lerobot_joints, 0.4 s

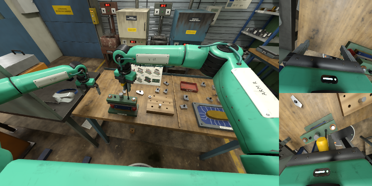R joints 101 5 -95 87 -79 86 -77, 543 102 230, 0 0 -100, -37 -93 0, 19. L joints 87 60 -95 95 -92 82 -141, 603 391 115, 0 -1 -100, 7 -100 1, 110. Torso joints 686. Base. Head 3 46. Camera 137 7 618, 69 3 -72, 5 -100 0
{"right_j1.pos": 101.0, "right_j2.pos": 4.7, "right_j3.pos": -95.3, "right_j4.pos": 87.0, "right_j5.pos": -79.0, "right_j6.pos": 86.2, "right_j7.pos": -76.9, "right_grip.pos": 17, "left_j1.pos": 87.5, "left_j2.pos": 59.9, "left_j3.pos": -95.3, "left_j4.pos": 95.0, "left_j5.pos": -91.6, "left_j6.pos": 82.5, "left_j7.pos": -140.6, "left_grip.pos": 100, "t1.pos": 685.9, "forward.pos": 0.0, "left.pos": 0.0, "turn_left.pos": 0.0, "pan.pos": 2.9, "tilt.pos": 45.7}

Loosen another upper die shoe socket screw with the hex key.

{"right_j1.pos": 99.5, "right_j2.pos": 4.9, "right_j3.pos": -93.5, "right_j4.pos": 87.1, "right_j5.pos": -80.5, "right_j6.pos": 87.4, "right_j7.pos": -103.8, "right_grip.pos": 10, "left_j1.pos": 87.5, "left_j2.pos": 59.9, "left_j3.pos": -95.3, "left_j4.pos": 95.0, "left_j5.pos": -91.6, "left_j6.pos": 82.5, "left_j7.pos": -140.6, "left_grip.pos": 100, "t1.pos": 685.8, "forward.pos": -0.1, "left.pos": 0.1, "turn_left.pos": 0.0, "pan.pos": 3.0, "tilt.pos": 45.7}
